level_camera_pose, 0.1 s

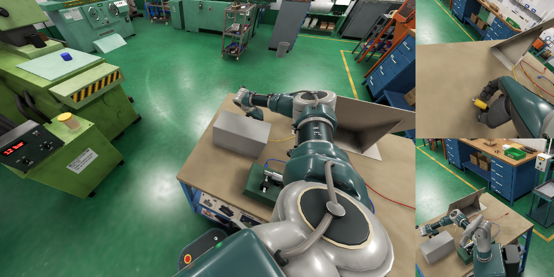R 267 601 599, -1 99 12, 100 1 -2, 31, tips 15 24 124, 24 70 126, 6 70 125, -10 40 66, -21 39 59. Base. Head -30 52. Camera 617, 0 79 61, 100 0 0
R567650400499599512600501498031t500500500i500500500m500500500r500500500l500500500 B500500500 E500500

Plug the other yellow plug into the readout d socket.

R567650400499599512600502498032m500501501 E501500
